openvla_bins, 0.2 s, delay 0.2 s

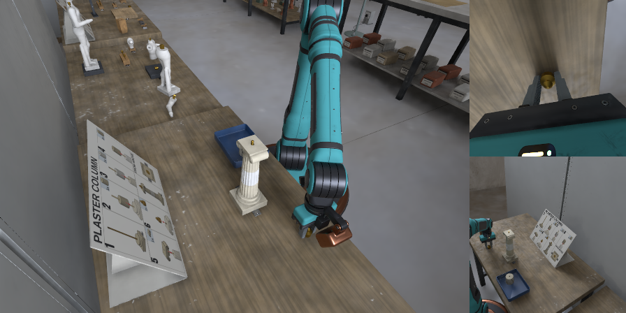R 214 219 797, -1 73 68, 90 -30 33, 27. Camera 717, 2 -73 -68

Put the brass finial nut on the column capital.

127 115 117 128 128 128 50
